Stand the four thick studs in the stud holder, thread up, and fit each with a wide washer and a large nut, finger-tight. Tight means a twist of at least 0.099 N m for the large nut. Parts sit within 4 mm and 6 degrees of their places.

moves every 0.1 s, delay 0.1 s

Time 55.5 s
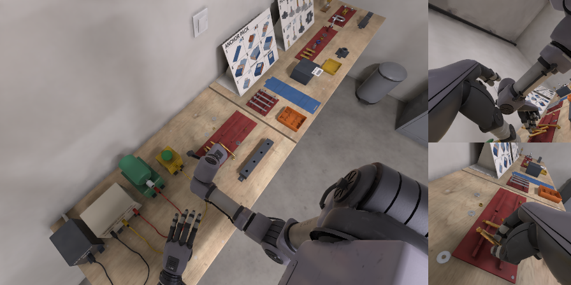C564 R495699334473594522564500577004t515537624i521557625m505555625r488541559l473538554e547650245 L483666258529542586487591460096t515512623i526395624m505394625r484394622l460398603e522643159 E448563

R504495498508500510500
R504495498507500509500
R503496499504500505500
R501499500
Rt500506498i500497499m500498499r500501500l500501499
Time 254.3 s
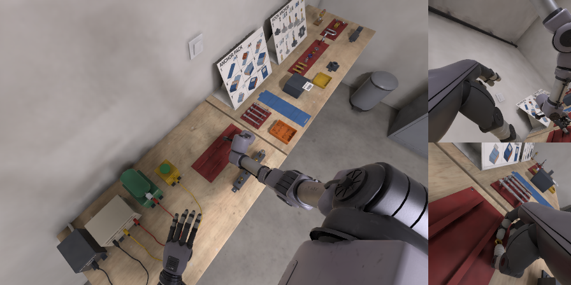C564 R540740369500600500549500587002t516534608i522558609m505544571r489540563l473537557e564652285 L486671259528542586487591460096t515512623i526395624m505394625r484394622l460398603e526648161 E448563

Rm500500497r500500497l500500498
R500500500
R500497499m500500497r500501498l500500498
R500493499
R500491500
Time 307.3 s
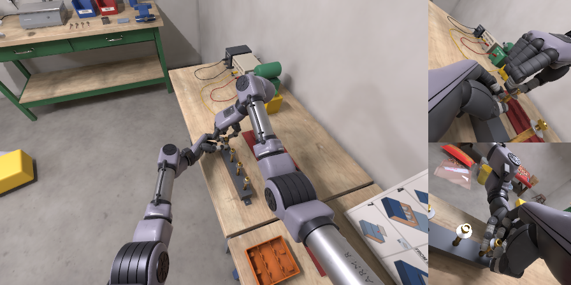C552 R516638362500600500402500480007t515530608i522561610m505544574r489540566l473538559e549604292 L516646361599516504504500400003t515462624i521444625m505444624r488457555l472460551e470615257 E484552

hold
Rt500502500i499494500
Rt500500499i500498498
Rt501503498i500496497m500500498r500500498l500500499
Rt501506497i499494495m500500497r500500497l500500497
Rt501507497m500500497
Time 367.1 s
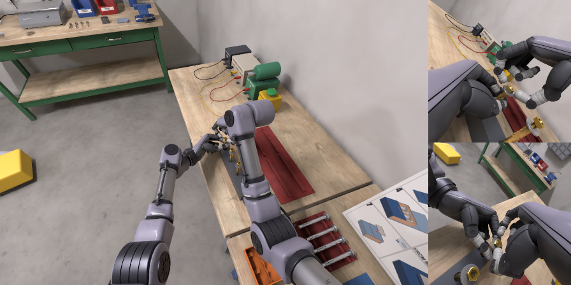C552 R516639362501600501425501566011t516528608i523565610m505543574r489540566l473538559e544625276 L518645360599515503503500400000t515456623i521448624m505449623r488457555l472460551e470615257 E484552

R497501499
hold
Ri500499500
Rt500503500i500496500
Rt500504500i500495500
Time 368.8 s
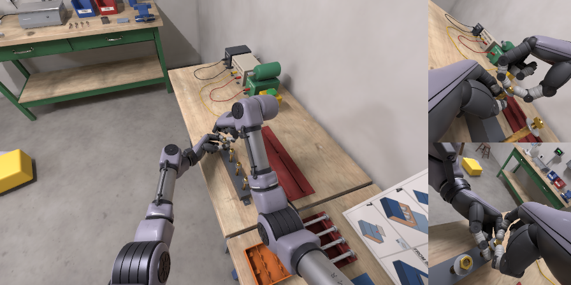C552 R516639362500600500417500555001t515534608i522556610m505543570r489540562l473538556e547624279 L518645360599515503503500400000t515456623i521448624m505449623r488457555l472460551e470615257 E484552

R498501498500530500500t503512495i499487493m500500497l500501498
R498501498500532500500t503514493i499485491m500500497r500501497l500501498
R498502498500532500500t504516492i499484489m500500497l500501498
R498502498500532500500t505518490i499482487r500501498l500501498
R498502498500532499500t506520488i499480485m500501498r500501498
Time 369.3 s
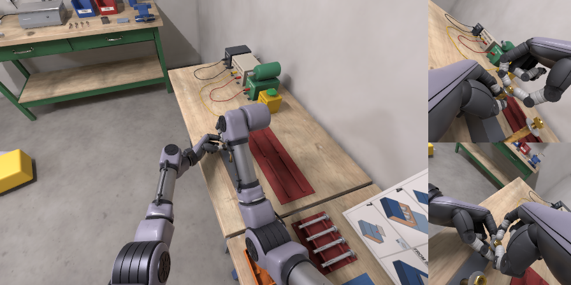C552 R517639362499600500456500590001t513534608i522556610m505543565r488541558l473539553e538628271 L518645360599515503503500400000t515456623i521448624m505449623r488457555l472460551e470615257 E484552

R498502498500532499500t506521488r500501499l500501499
R497502498500523500500m500501499r500502499
R497502498m500501499
R497502498500502499500 Lt505476488
hold
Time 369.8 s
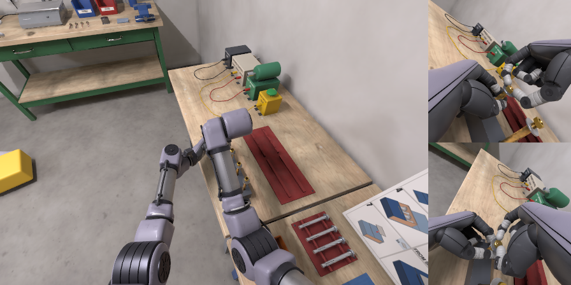C552 R517639361499600500498500600001t512534608i522556610m505545563r488543556l472540551e530627267 L518645360599515503503500400000t515456623i521448624m505449623r488457555l472460551e470615257 E484552

R497502499500500500500
hold
R497502498500507500500
R497502498500518500500
R497502498499524500500t509520488
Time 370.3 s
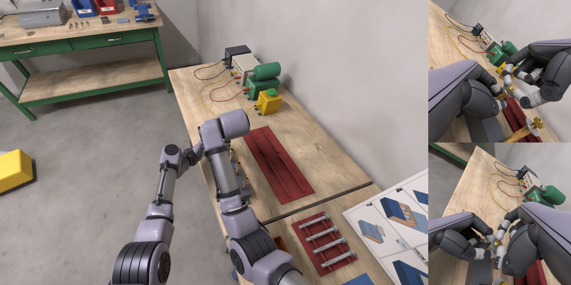C552 R517639361500600501507499600001t511534608i522556610m505545562r488543556l472540551e529627266 L518645360599515503503500400000t515456623i521448624m505449623r488457555l472460551e470615257 E484552

R497502498499524500500
R497502497500523500500
R495502497500522500500
R493502498500516501500
Rt507516490i499482486
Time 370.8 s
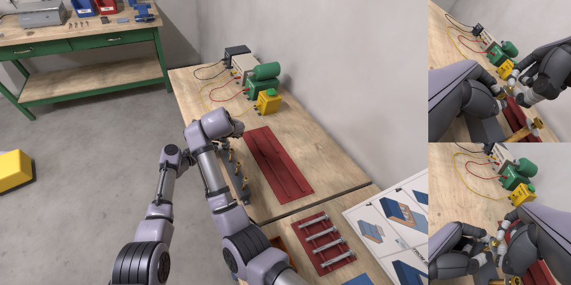C552 R518639361501600500548499588000t511538607i522555609m505545562r488543556l472540551e525623267 L518645360599515503503500400000t515456623i521448624m505449623r488457555l472460551e470615257 E484552

hold
hold
Rt508514493i499483488
R492501497t503500501i499492494m500499504r500498503l500499502
Rt501489505i500504500m500498507r500499505l501498505
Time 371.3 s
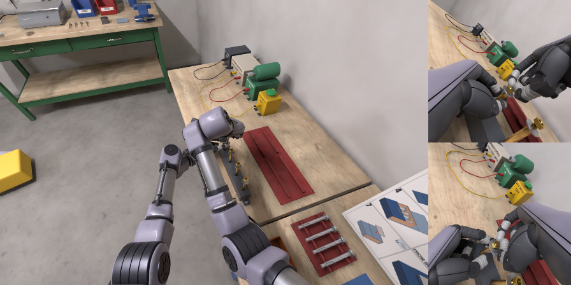C552 R518639361500600501551499586000t512546603i521553608m505545562r488543556l472540551e524623267 L518645360599515503503500400000t515456623i521449624m505450622r488457555l472460551e470615256 E484552

Rt500483507i501511502m500499507r500498507l500499506
R492501497t501480507i501511502m500499508l500499505
Rt501478507m500500506r500499505l500499504
R494502499500500500500t505485503r500499504
R497501500t504493501
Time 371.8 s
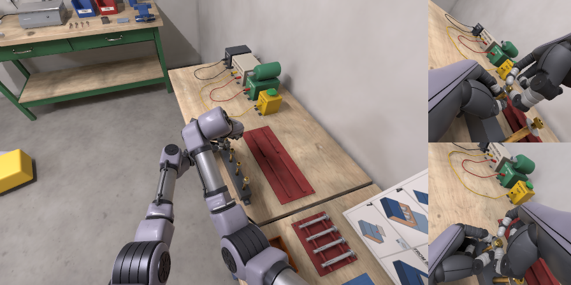C552 R517639361500600500550500586012t513527610i522564610m505543574r489541564l473538559e524623267 L518645360599515503503500400000t515456623i521449624m505449623r488457555l472460551e470615257 E484552

R497500500500501500500t502503499
R498499501500502500500t500506498
R498499501500505500500
R498499500500512500500t500503499
R497500499500516500500
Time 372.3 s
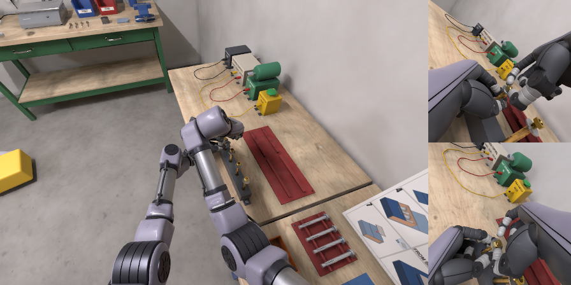C552 R517639361500600500556499583011t516528608i522564610m505543574r489540566l473537559e524622268 L518645360599515503503500400000t515456623i521449624m505450623r488457555l472460551e470615257 E484552

R496500499500517500500t500501500
R496500499500514501500 Lt505475487
R497500499500508501500
hold
hold
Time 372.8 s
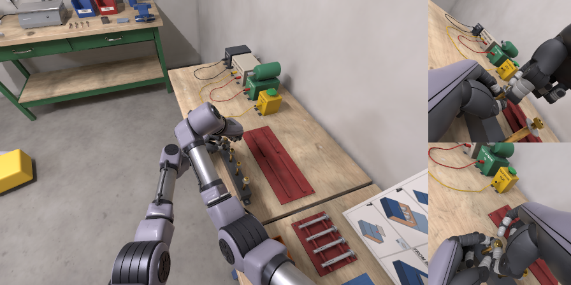C552 R517639361500600500574500568010t516529608i522564610m505543574r489540566l473537559e523618270 L518645360599515503503500400000t515456623i521449624m505450623r488457555l472460551e470615257 E484552

R497500500500500500500
Rt500502500i500497500
Rt500504500i500495500
hold
Rt500503500i500495500
Rt500498500i500495500
Ri500495500
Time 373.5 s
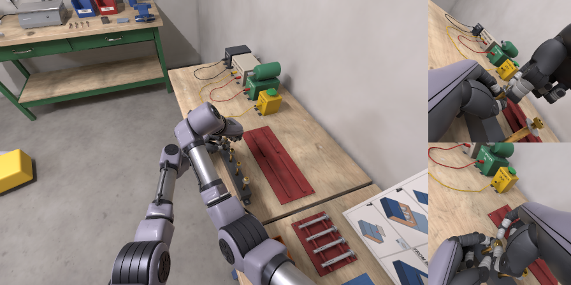C552 R517639361500600500574500568004t516532609i522558610m505543574r489540566l473537559e523617270 L518645360599515503503500400000t515456623i521449624m505450623r488457555l472460551e470615257 E484552

R497501500i500495500
Rt501506498i500495497m500500499r500500499l500500499
Rt501513495i499490493m500500497r500500497l500500498
Rt502519492i499486489l500500497
Rt502515493i499487490m500500497r500500497
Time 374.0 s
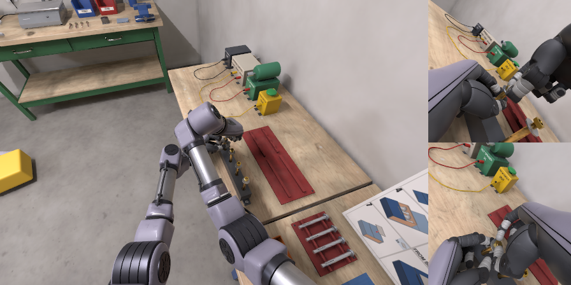C552 R517639361500600500574500568003t515532608i522555610m505543573r489540564l473537558e523617271 L518645360599515503503500400000t515456623i521449624m505450623r488457555l472460551e470615257 E484552

R497501499500502500500t501510496i499491494m500500497r500500497l500500498
R497501499500507500500t501509496m500500497l500500498
R496501499499514500500t501510496i499490493m500500497r500500497l500500498
R497501499499517500500t502512494i499488491m500500497r500500497l500500498
R497501499500511500500t504514493i499486490m500500497l500501498
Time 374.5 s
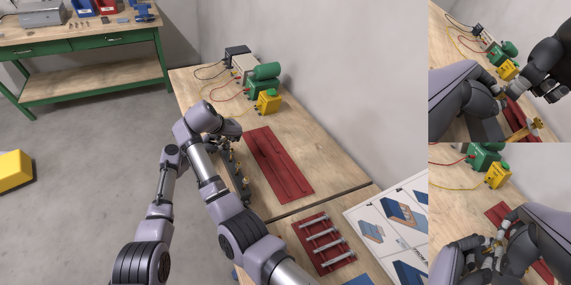C552 R517639361500600500583500556002t514532608i522556610m505543568r489540560l473537555e522615272 L518645360599515503503500400000t515456623i521449624m505450623r488457555l472460551e470615257 E484552

Rt504512495i499488492m500500497r500501497l500501498
Rt504510496i499489493m500500497l500501498
R497501499t505512495i499487492l500501498
R497501499500502500500t505515492i499485489m500501498r500501499
R497501499500507500500t506518491i499483487l500501499
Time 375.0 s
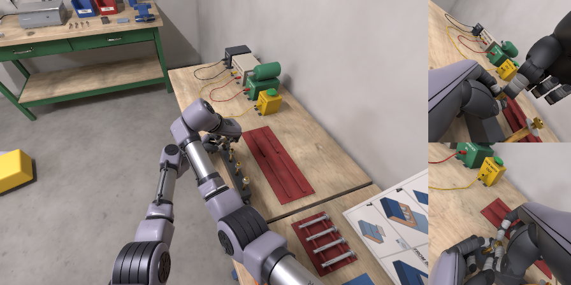C552 R517639361501600500586499551002t513532608i522556610m505544564r488541557l473539552e522612274 L518645360599515503503500400000t515456623i521449624m505450623r488457555l472460551e470615257 E484552

R497501499500512501500t506520490i499481486m500501499r500502499l500501499
R497501499500514501500i499481485
R497501499500512500500t506520489l500501500
R497501499500507500500t507518491i499482487
Rt507520490i499481486
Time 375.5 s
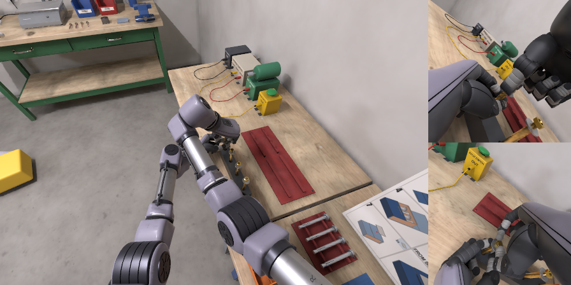C552 R517639361500600500594499533003t513533608i522556610m505545563r488543555l472540551e522607277 L518645360599515503503500400000t515456623i521449624m505450623r488457555l472460551e470615257 E484552

Rt507520489i499481485
hold
hold
hold
hold
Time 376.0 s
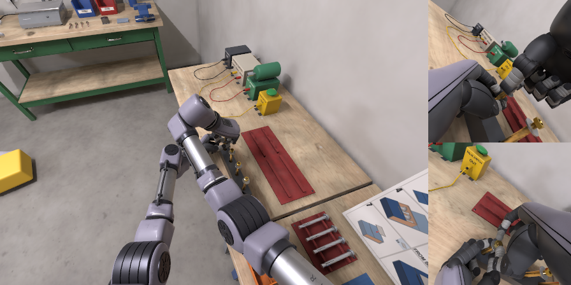C552 R517639361500600501595500532003t513533608i522556610m505545563r488543555l472540551e522606278 L518645360599515503503500400000t515456623i521449624m505450623r488457555l472460551e470615257 E484552

hold
hold
hold
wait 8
Rt508520489
Rt506517492i499484489
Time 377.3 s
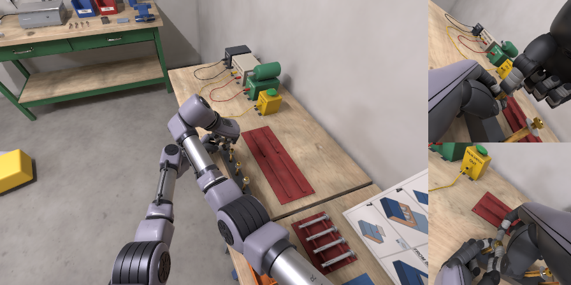C552 R517639361500600501595500532003t514533608i522556610m505545563r488543555l472540551e522606278 L518645360599515503503500400000t515456623i521449624m505450623r488457555l472460551e470615257 E484552

Rt502507497i499493496
Rt499500500i500501500
Rt499499500 Lt505474487m500517488
hold
Rt500498500i500502500
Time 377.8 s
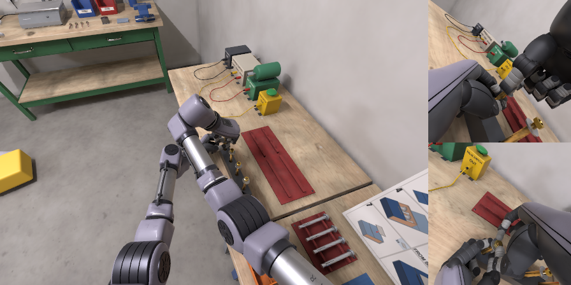C552 R517639361500600500595500532004t513532608i522557610m505545563r488543555l472540551e522606278 L518645360599515503503500400000t515456623i521449624m505450623r488457555l472460551e470615257 E484552

Rt500497500i500503500
Rt501493500i501509500m500499503r500499502l500499502
Rt502494500i501511500m500499506r500499505l501498505
Rt502497500i501510500r500499505l501497506
Rt501501500i500503500m500500506r500499505l500498505
Ri500498500m500500506r500499505l500500504
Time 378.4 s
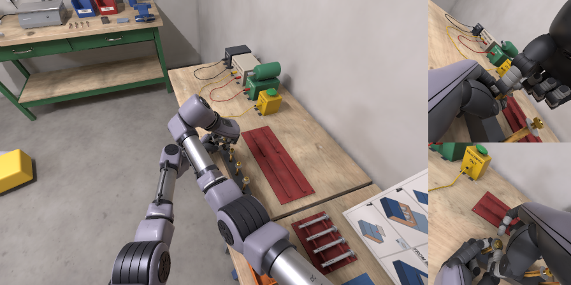C552 R517639361500600500595500532016t515525608i523568609m505544568r488542560l473538555e522606278 L518645360599515503503500400000t515456623i521449624m505449623r488457555l472460551e470615257 E484552

R496499500r500499504
Rm500500503r500499504
Rr500499502l500500501
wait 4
R497500499
hold
hold
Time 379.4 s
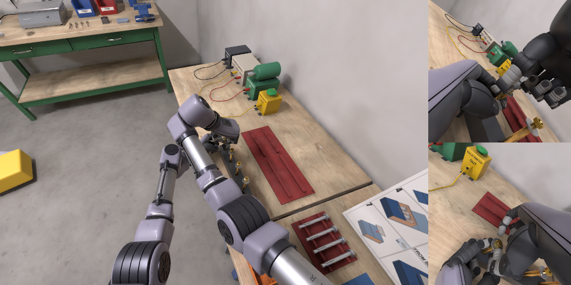C552 R517639361500600501595500532013t515527608i523566609m505543574r489540566l473538560e522606278 L518645360599515503503500400000t515456623i521449624m505450623r488457555l472460551e470615257 E484552

hold
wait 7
R498498498500492500500 Lt505479490i499511495m500514491
R499495498500484500500 Lt502492497i500504498m500506497
R498495498499481500500 Lt500501500i500499500m500499500
R498495499500481500500
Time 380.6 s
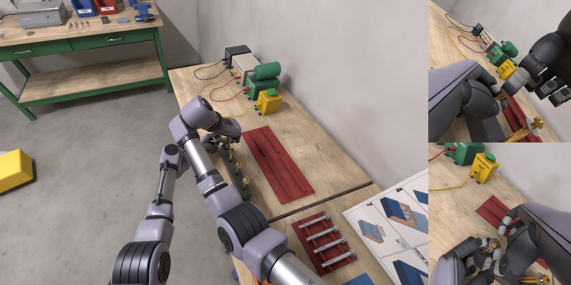C552 R517637360500600500589500546013t515527608i523566609m505543574r489540566l473538560e522610275 L518645360599515503503500400000t515456623i521448624m505448624r488457555l472460551e470615257 E484552

R497495500500481501500
R497495501500481500500 Lt500499499i500500499m500502498
R498494501500481500500 Lt500500499i500499499m500501497
R498495501500481500500 Lt500506500i501494500m500497498r500501502l500501502
R498495501500482500500 Lt500512500i501488501m500491499r500501505l500501504
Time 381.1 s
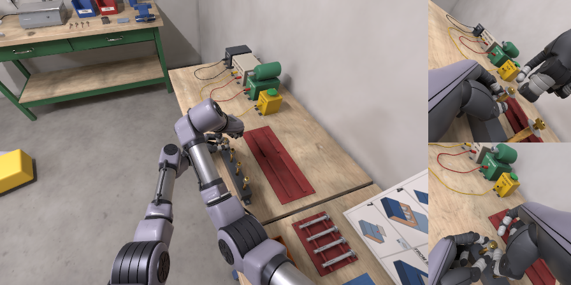C552 R517634360500600500566500575013t515527608i523566609m505543574r489540566l473538560e522617270 L517645361599516503503500400003t515461624i521444624m505443625r488457555l472460551e470615257 E484552

R499495501500482500500 Lt500517500i502483501m500487500r500501506l500501504
R500495501500481500500 Lt500513500i501490500r500501505l500501505
R501495500500481500500 Lt500506500i500497500m500495501r500501505l500501504
R500495500500482501500 Lt500500501r500501504l500501504
R499495501500481501500 Lr500501503
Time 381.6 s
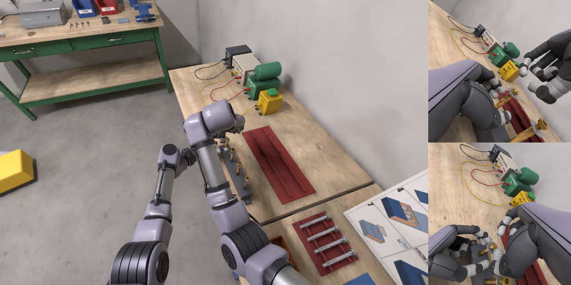C552 R517632360500600500536500593013t515527608i523566609m505543574r489540566l473538560e524621268 L516646361599516504504500400033t515477624i523430625m505430625r489459563l473462558e470615257 E484552

R500496501500481500500 Lr500501502
R500496500500481500500
R500497500500482500500
R500497500500482500500
R499497500500481501500
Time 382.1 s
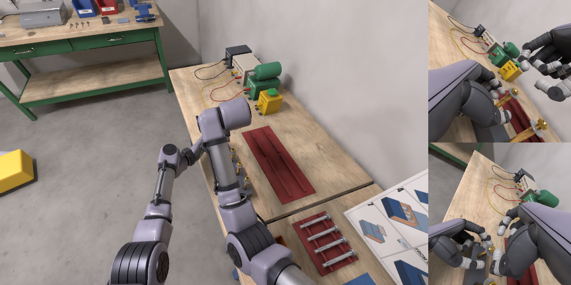C552 R516630361501600500501500600013t515527608i523566609m505543574r489540566l473538560e528623269 L516646361599516504504500400031t515476625i522431625m505430625r489460566l473462559e470615257 E484552

R499497501500481501500
R500497501500482500500
R499497500500482500500
R500497499500481500500
R500498499500481501500
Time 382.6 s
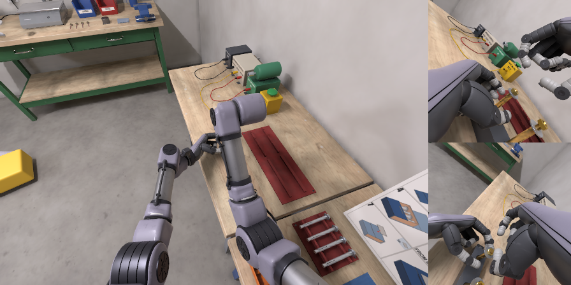C552 R516628361500600500465500594013t515527608i523566609m505543574r489540566l473538560e533624272 L516646361599516504504500400031t515476625i522431625m505430625r489460566l473462559e470615257 E484552

R500499500500481501500
R499499500500481500500
R499499500500482500500
R500499500499483500500
R500500499499490501500
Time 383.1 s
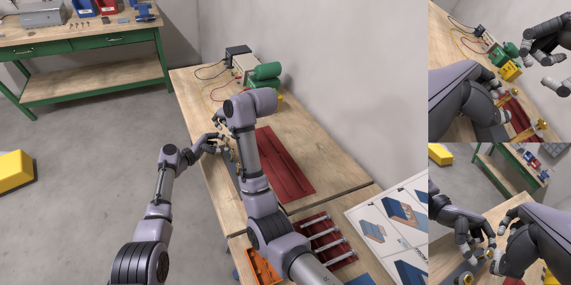C552 R516627361500600500434500575013t515527608i523566609m505543574r489540566l473538560e540623277 L516646361599516504504500400031t515476625i522431625m505430625r489460566l473462559e470615257 E484552

R500500500500496501500
hold
hold
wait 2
R501500500
R503500500
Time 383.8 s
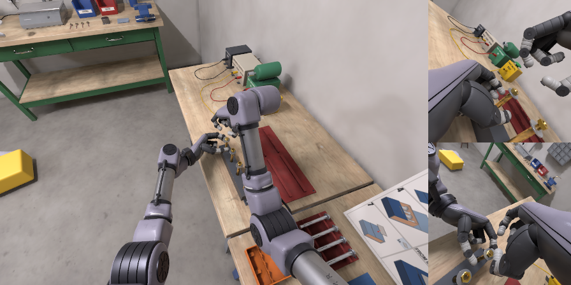C552 R516627361500600500429500571013t515527608i523566609m505543574r489540566l473538560e542622278 L516646361599516504504500400031t515476625i522431625m505430625r489460566l473462559e470615257 E484552

hold
hold
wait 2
Rt500499503i500503504m500500503
Rt500490511i501513513m500502518
Rt500478516i502528516m500518538
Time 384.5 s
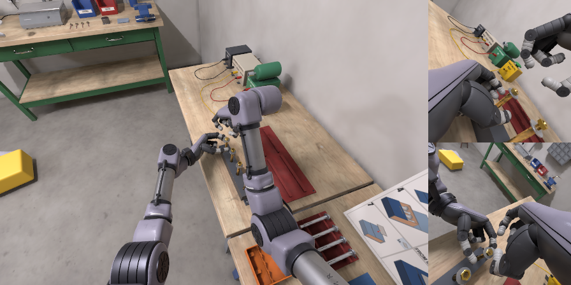C552 R516627361500600500430500571013t515527609i523566610m505543575r489540566l473538560e543622278 L516646361599516504504500400031t515476625i522431625m505430625r489460566l473462559e470615257 E484552

Rt501470513i503533510m500551546
Rt500471505i502526502m500555534
Rm500539514
Rt500491498m500522501
hold
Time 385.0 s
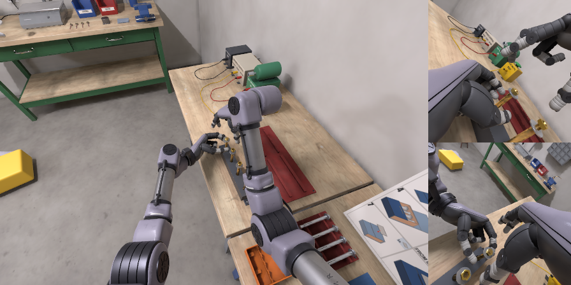C552 R516627361500600500430500571095t515491624i526605625m505596627r489540566l473538560e543622278 L516646361599516504504500400031t515476625i522431625m505430625r489460566l473462559e470615257 E484552

hold
R502500500t500501500i500499500m500501499 Lt500498499
R503501499t500504501i500496500m500496499 Lt500494499i500503500m500504500
R502502499t500507501i499493500m500492499 L500499500t500494500
Rt500509501i499493499m500490500 Lt500496500i500504500m500504500
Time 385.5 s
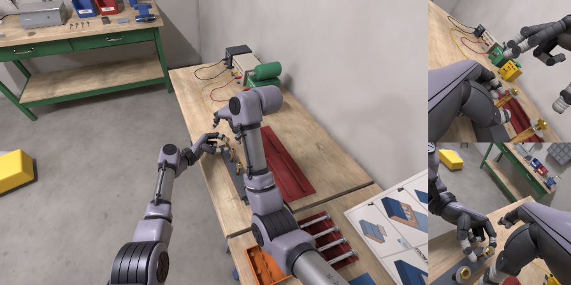C552 R517627360500600500430500571096t515490623i525600626m505605625r489540566l473538560e543623278 L516646361599516504504500400028t515474624i522431625m505431625r489460566l473462559e470615257 E484552

R500503500t500510500m500489500 Lt500497500i500504500m500504500
R500504500t500511500i499494499m500489500 Lt500496500m500504500
R500504500t500511500i499492500m500489500 Li500504500m500504500
R500504500t500511500i499490500m500489500 Lt500497500i500504500m500504500
R500505500t500511500i499489500m500489500 Lt500496500i500504500m500504500
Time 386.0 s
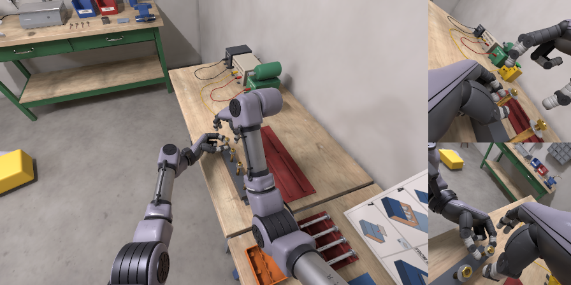C552 R517629360500600500430500571069t515505624i524589625m505589625r489540566l473538560e544623278 L516645361599516504504500400015t515467624i522437625m505438625r489460566l473462559e470615257 E484552

R500506500t500511500i499489500m500489500 Lt500496500i500504500m500504500
R500506500t500510500i499489500m500489500 Lt500496500i500504500m500505500
R500505500t500510500i499489500m500489500 Lt500499500i500504500m500499500
R500505500t500508500i500495500m500495500 Lt500501500i500505500m500499500
R500506500t500503500i500495500m500496500 Lt501495498i500501499m500503498
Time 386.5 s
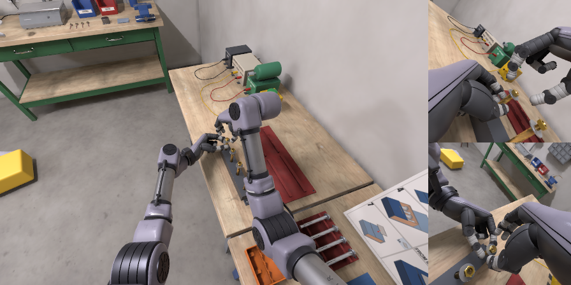C552 R517632360500600500430500571036t515521624i523572625m505571625r489540566l473538560e544625277 L516645361599516504504500400008t515465625i521442625m505442626r489460566l473462559e470615257 E484552

R500505500t500503500 Lt501487496i500503498m500507498r500499498l500500498
R500503500t500502499 Lt502481493i500506497m500509496r500500497
Rt500501500 Li499508498l500500497
Rt500502500i500498500m500499500 Lt502484494i499508497m500509496r500500497
Rt499500500i500501500 Lr500500497l500500498
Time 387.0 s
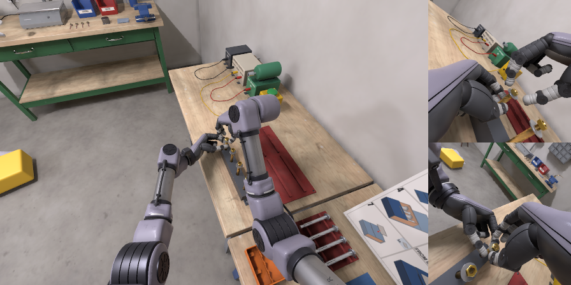C552 R517634360500600500430500571026t515526624i522567625m505568625r489540566l473538560e544626276 L516645361599516504504500400005t515462624i521442625m505442625r489460564l473462557e470615257 E484552

Ri500501500 Ll500500498
R500500500500501500500i500501500 Lr500500497l500500498
R500501500500506500500m500501500
R500502501500511500500 Lr500499497l500499498
R499503501500514500500
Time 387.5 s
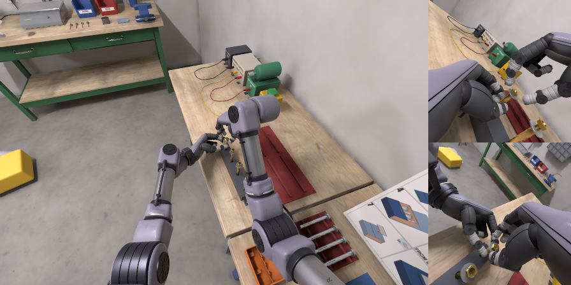C552 R517634361500600500432500574026t515526624i522568625m505567625r489540566l473538560e543626276 L516645361599516504504500400005t515462624i521443625m505442625r489460559l473462554e470615257 E484552

R499503500500516500500
R500503500500515499500 Lr500499498l500499498
R500502500500513499500
R500501500500508500500
hold
